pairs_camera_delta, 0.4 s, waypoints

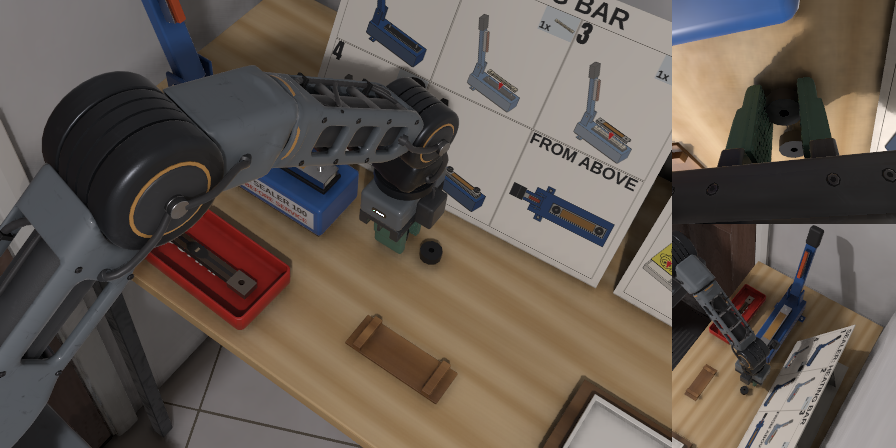R 74 7 978, -1 58 82, 60 -65 47, 23. Camera 815, 2 -58 -81

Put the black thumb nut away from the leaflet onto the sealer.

position x=-16 y=-42 z=-41 rotation rx=+0.2 ry=-4.0 rz=-5.4 grip=-5
